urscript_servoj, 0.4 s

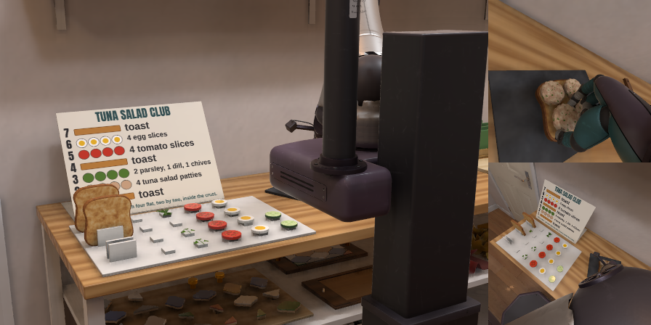R joints 31 63 7 83 17 -3 -27, 628 -256 50, 0 0 -100, 93 -36 0, 27, tips 15 17 124, 14 73 125, 7 45 62, -10 42 56, -22 42 51. Torso joints 854. Base. Camera -831 708 529, 87 -44 -24, -45 -89 -1
servoj([0.5482, 1.1065, 0.1229, 1.4424, 0.2974, -0.0479, -0.4646])
rq_move(182)
set_thumb([0.015, 0.017, 0.124])
set_index([0.014, 0.073, 0.125])
set_middle([0.007, 0.045, 0.062])
set_ring([-0.010, 0.042, 0.056])
set_little([-0.022, 0.042, 0.051])
set_torso([0.854])
set_base([0.000, 0.000, 0.0000])

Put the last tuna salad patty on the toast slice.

servoj([0.5559, 1.1356, 0.1329, 1.4295, 0.2889, -0.0659, -0.4676])
rq_move(224)
set_thumb([0.016, 0.028, 0.123])
set_index([0.016, 0.062, 0.123])
set_little([-0.021, 0.041, 0.051])
